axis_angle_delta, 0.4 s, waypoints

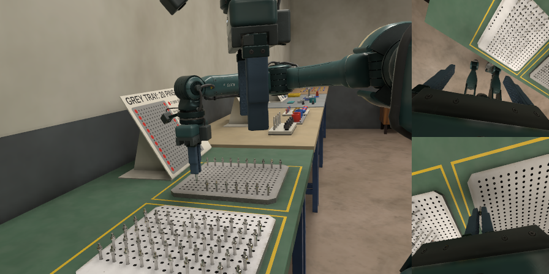R 507 -292 76, 0 0 -100, -32 -95 0, 7. L 397 126 269, 0 0 -100, 0 -100 0, 110. Base. Camera 436 520 319, 5 -98 -19, -100 -4 -7

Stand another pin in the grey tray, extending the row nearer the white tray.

right position: -0.1 -1.0 -2.3; rotation: -0.26 -0.32 -0.91 0.6; gripper: 0.0
left position: 0.0 0.0 0.0
base: -0.1 0.0 0.0
